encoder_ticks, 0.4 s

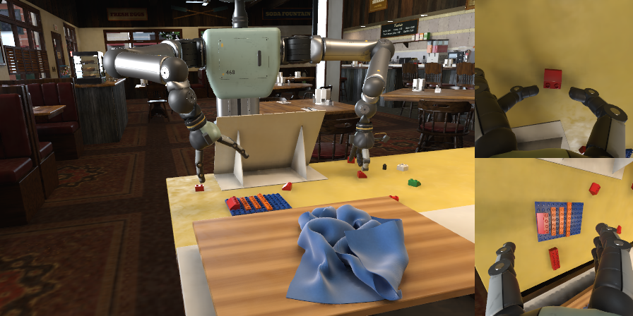R joints 84 40 -91 87 -73 21 37, 538 -133 152, -18 44 -88, -14 87 47, 126, tips 0 -75 145, 23 74 147, 0 74 147, -23 74 147. L joints 92 87 -123 122 -63 -16 -71, 320 426 37, 0 0 -100, 97 -23 0, 44, tips 0 32 129, 23 -103 129, 0 -30 131, -23 -100 132. Torso joints 736. Base. Camera 1564 -204 450, -96 11 -26, 12 99 -3
3003,2504,1015,3033,1222,2292,2474,126,0,-75,145,23,74,147,0,74,147,-23,74,147,3100,3033,645,3441,1334,1867,1239,44,0,32,129,23,-103,129,0,-30,131,-23,-100,132,736,0,0,2048

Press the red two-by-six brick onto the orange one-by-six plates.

3090,2361,894,2947,1215,2251,2507,126,0,-75,145,23,74,147,0,74,147,-23,74,147,3097,3031,642,3438,1340,1866,1237,44,0,32,130,23,-103,129,0,-31,131,-23,-104,128,738,0,0,2048
